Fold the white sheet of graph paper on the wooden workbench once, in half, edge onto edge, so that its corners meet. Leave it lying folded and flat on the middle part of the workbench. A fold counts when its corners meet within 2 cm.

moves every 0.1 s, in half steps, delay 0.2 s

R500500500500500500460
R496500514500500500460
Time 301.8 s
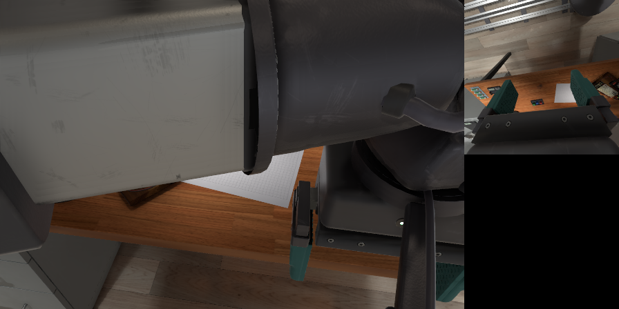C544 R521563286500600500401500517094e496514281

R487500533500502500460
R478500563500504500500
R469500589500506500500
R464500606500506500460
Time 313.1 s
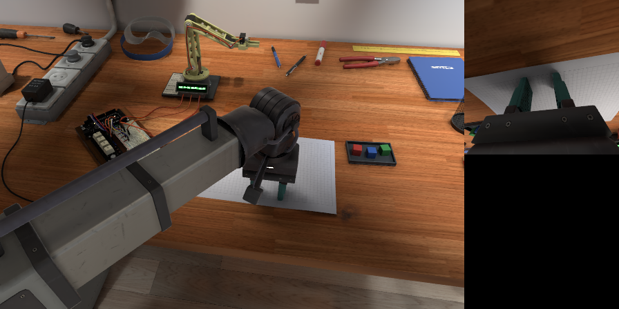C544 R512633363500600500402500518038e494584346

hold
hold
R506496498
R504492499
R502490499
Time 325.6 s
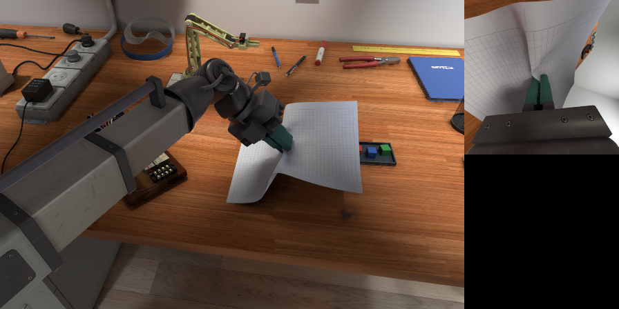C544 R523614379578561485560421488002e471584366

R532436494489496457500
R527436494486494460500
R520444496485494467500
R512456498487496473500
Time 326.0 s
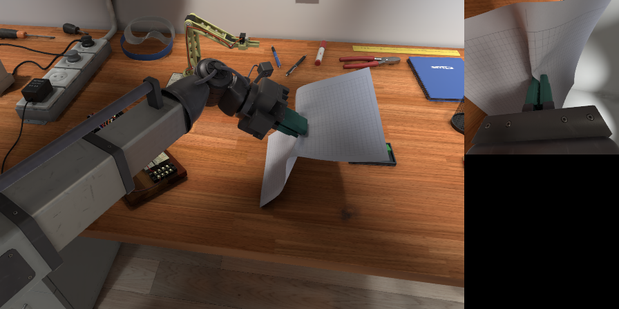C544 R529602378591538484538407496002e470584365

R506462498487496477500
R504468499488498483500
R500486500496498495500
R492510502504500505500
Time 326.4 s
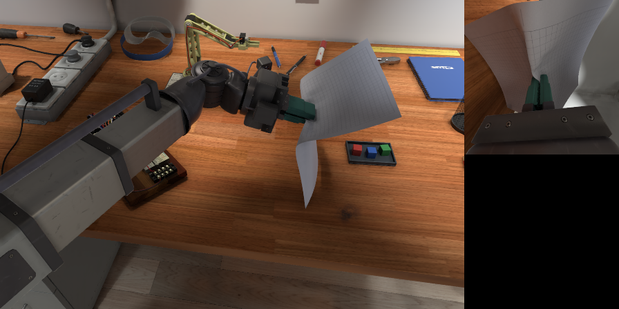C544 R531595377596522484523403505002e470584365

R478524503508502512500
R462526506509502514500
R446524508507502515500
R432522511505500515500
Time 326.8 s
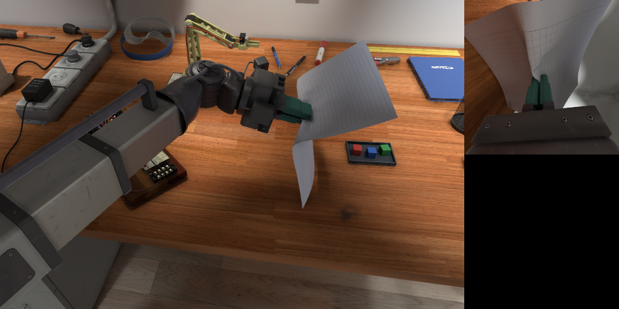C544 R527598378595528484528404501002e467584365

R424524513503500516500
R422524512503500516500
R424530511502500518500
R426536512503500522500
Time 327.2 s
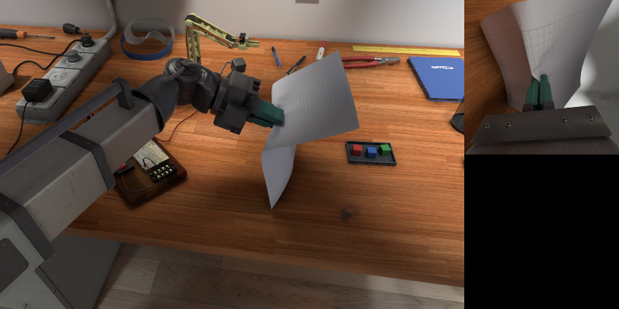C544 R513602380591537485538407498002e456584366

R433542513506502527500
R442548510510504531500
R452554507511504536500
R460556506512504540500
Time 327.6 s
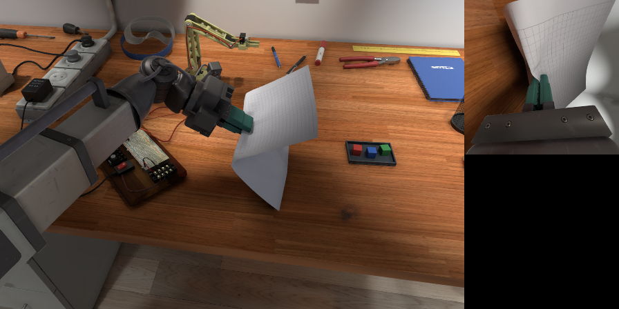C544 R500609383584552486552415494002e448584367

R470556505511504541500
R478554505509502541500
R489550504507500542500
R494546502507500544500
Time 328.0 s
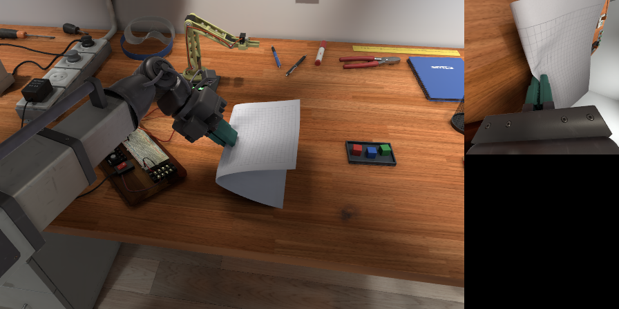C544 R494619384567573489572432487002e449584367

R500540500507500544500
R500534500507500542500
R500530500507500542500
R500526500507500542500
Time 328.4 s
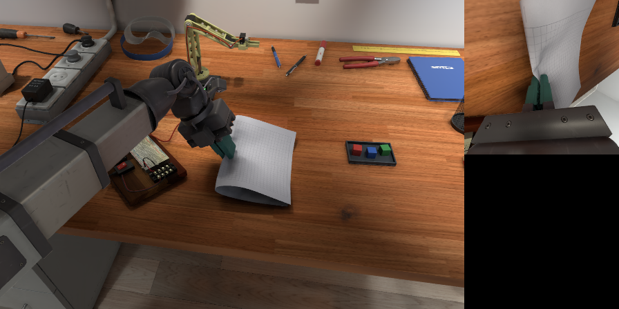C544 R493627384544589493588455485002e458584366

R502522499507500542500
R502518499507500542500
R500512500507500542500
R500508500506500540500
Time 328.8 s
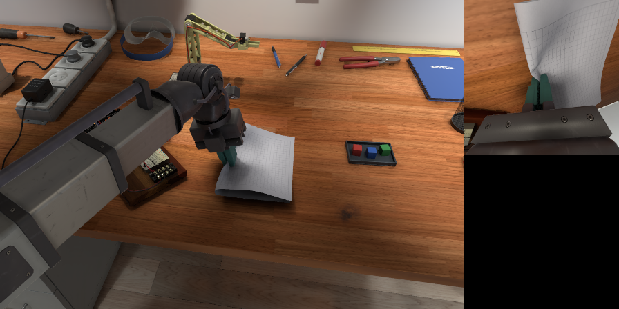C544 R493632384519598497597481483002e469584365

R500502500504500526500
hold
R500500500501500502500
hold
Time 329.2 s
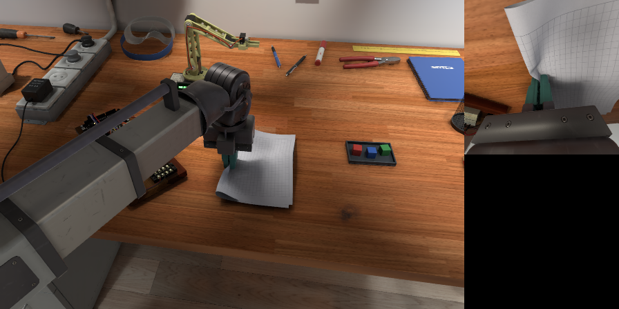C544 R493633384500600500599500483002e477584364

hold
R502500499498500486500
R502498499495500470500
R502492499492500461500
R504488499494500460500
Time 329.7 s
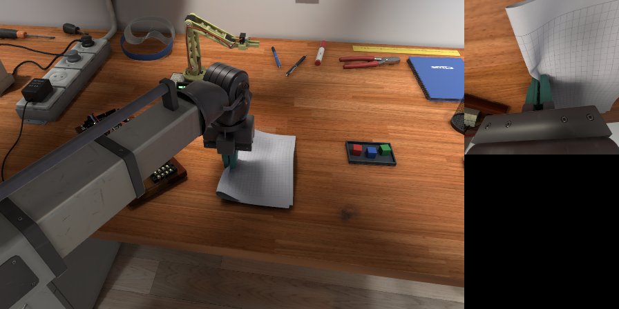C544 R493632384509600499598491483002e474584364

R510482499494500460500
R516478497493500458500
R522474497493500458500
R526470496494500460500
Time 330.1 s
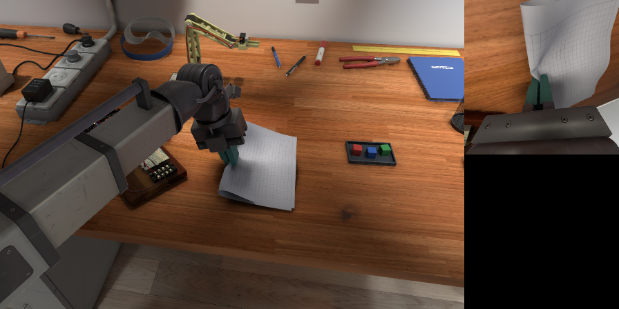C544 R495629383534594494592465484002e465584365

R534466496494500460500
R540462494494500460500
R546458492493500458500
R552454492493500458500
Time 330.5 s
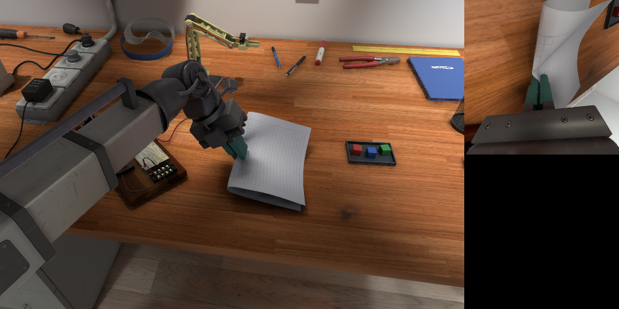C544 R501623382557581490580442486002e460584366

R558450490493500458500
R562448491493500458500
R563444489493500458500
R562442491493500458500
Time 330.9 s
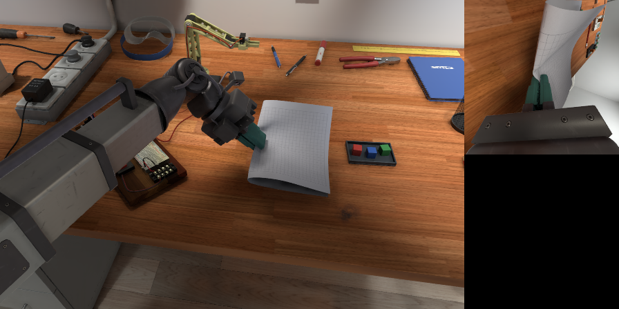C544 R512614381577563487562422489002e461584366

R562438489491498459500
R560436490488498460500
R555434489483496459500
R546432494479496460500
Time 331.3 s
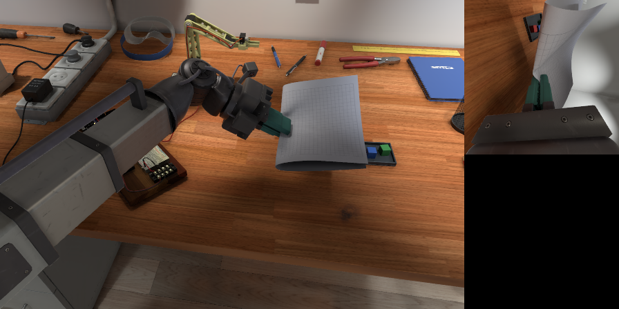C544 R523603378590540485540408495002e466584365

R536430495477496461500
R524436497470496465500
R511454496444492482500
R504476499414490500500
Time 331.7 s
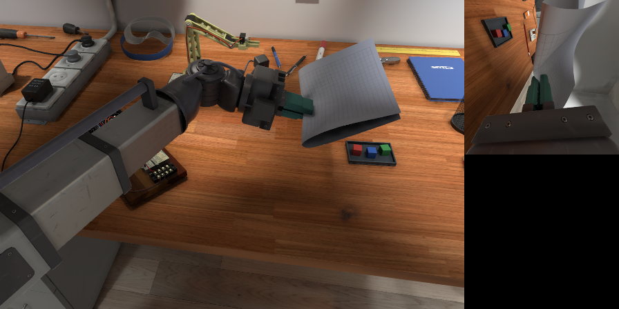C544 R531591377597515483517402510002e469584365

R502492499395490512500
R502498499392490515500
R502500499390490517500
R500500500390490517500
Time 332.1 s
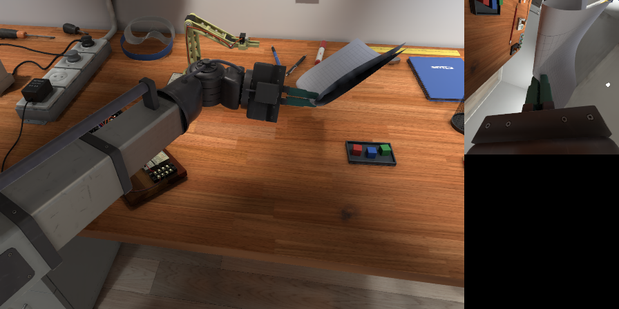C544 R531588377598509483518428567002e469584365

R500500500390492517500
R500500500390492517500
R500500500390490517500
R500500500390490517500
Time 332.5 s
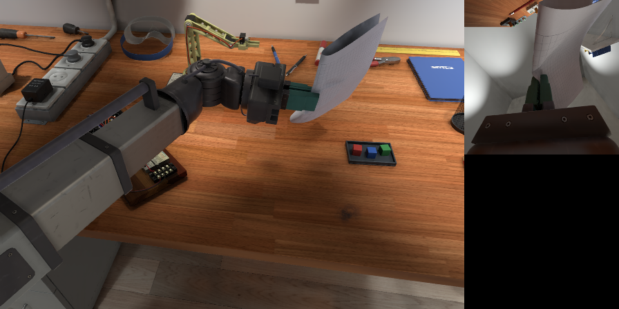C544 R531588377598509483518495598002e469584365

R500500500390490517500
R500502500390490517500
R500502500390490517500
R500500500390492517500
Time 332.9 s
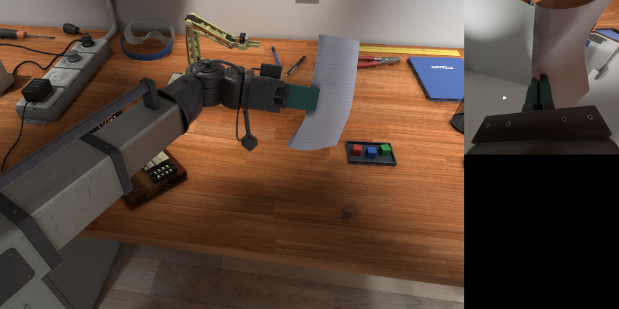C544 R531588377598509483507564577002e469584365

R500500500390492517500
R500502500397490518500
R498516501433492519500
R496530501473496521500
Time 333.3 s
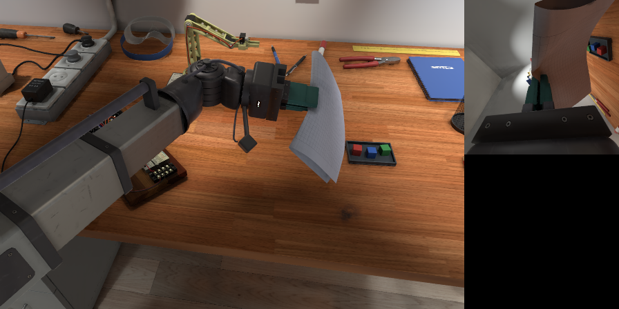C544 R531588377598509483494599515002e469584365

R494540502499500523500
R492540500506500525500
R480536502505500524500
R464530505503500518500
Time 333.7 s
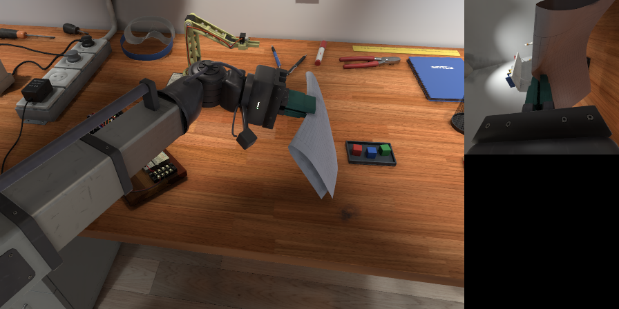C544 R530595377596522483479598504002e469584365

R444526509503500516500
R433524513502500514500
R426524512502500514500
R424526511503500516500
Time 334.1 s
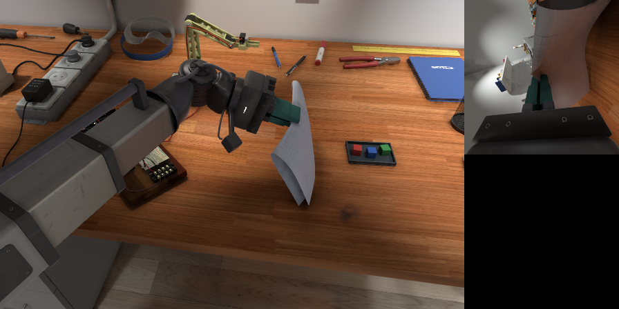C544 R521600379593533484468595506002e462584366

R424530511502500518500
R424534513503500522500
R433544513504500528500
R440550510506500532500
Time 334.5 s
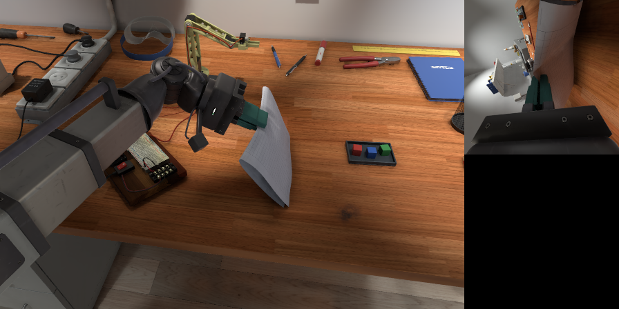C544 R506605381589543485457590508002e451584367

R452554507505500536500
R460556506506500540500
R470556505507500542500
R478552505507500542500
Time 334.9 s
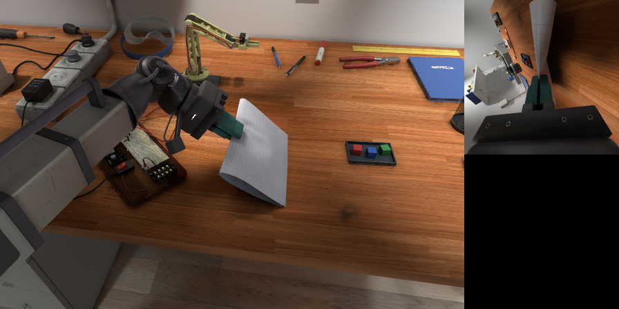C544 R496614383577563487438578511002e448584367

R488544502506500538500
R496534501505500530500
R500520500503500518500
hold
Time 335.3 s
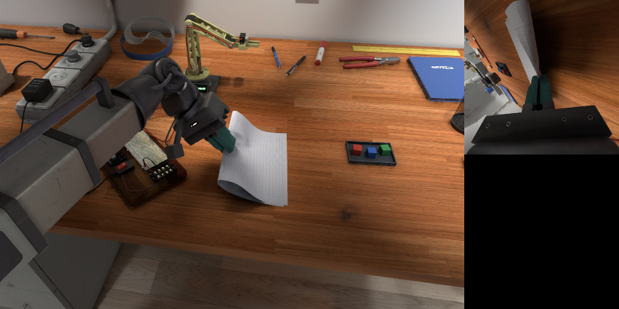C544 R493623384559580490421560514002e452584367

hold
hold
R500500500500500500540
R500500500500500500540
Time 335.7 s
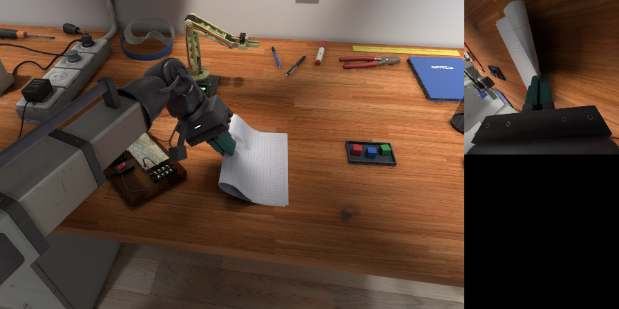C544 R493624384557582491419557514002e454584366

R500500500500500500540
R500500500500500500540
R500500500500500500540
R500500500500500500534
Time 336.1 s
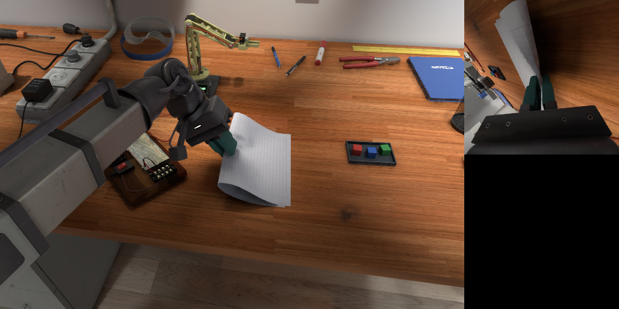C544 R493624384557582491419557514016e454584366

hold
hold
hold
hold
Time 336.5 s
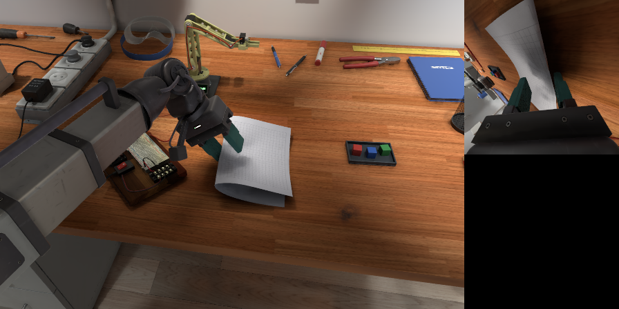C544 R493624384557582491419557514050e454584366

R498500501499500498500
R492490502497500490500
R486480502496500480500
R482470503495500472500
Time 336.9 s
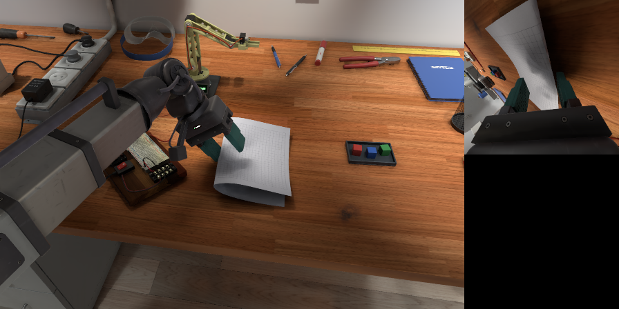C544 R493623384558581490421559514050e452584367

R484470501492494473500
R488478502467468487500
R496490499440440502540
R501496502421424510540
